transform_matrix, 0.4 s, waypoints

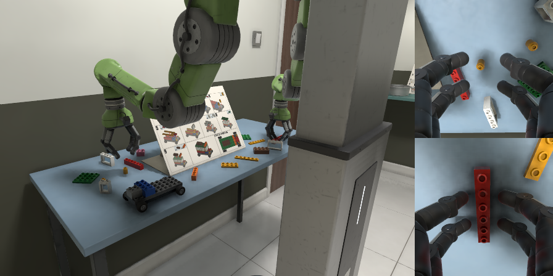R 332 -497 20, 0 0 -100, 100 9 0, 32, tips 18 -24 147, 18 24 147, -18 24 146, -18 -24 147. L 487 217 95, -1 -6 -100, 13 99 -6, 34, tips 18 25 147, 18 -25 147, -18 -25 146, -18 25 147. Base. Camera -306 587 413, 69 -66 -31, -69 -72 0
right matrix: -0.090 0.996 -0.002 0.332 0.996 0.090 -0.003 -0.497 -0.003 -0.002 -1.000 0.020; gripper: 0.032; thumb: 0.018 -0.024 0.147; index: 0.018 0.024 0.147; middle: -0.018 0.024 0.146; ring: -0.018 -0.024 0.147
left matrix: -0.992 0.129 -0.007 0.487 0.129 0.990 -0.057 0.217 -0.001 -0.058 -0.998 0.095; gripper: 0.034; thumb: 0.018 0.025 0.147; index: 0.018 -0.025 0.147; middle: -0.018 -0.025 0.146; ring: -0.018 0.025 0.147
base: 0.000 0.000 0.000

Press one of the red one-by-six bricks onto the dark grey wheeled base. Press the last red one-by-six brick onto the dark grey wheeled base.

right matrix: -0.090 0.996 -0.001 0.332 0.996 0.090 -0.003 -0.497 -0.003 -0.001 -1.000 0.020; middle: -0.018 0.025 0.147
left matrix: -0.988 -0.154 0.004 0.536 -0.154 0.986 -0.071 0.175 0.007 -0.071 -0.997 0.067; gripper: 0.033; thumb: 0.018 0.024 0.147; middle: -0.018 -0.024 0.146; ring: -0.018 0.024 0.147
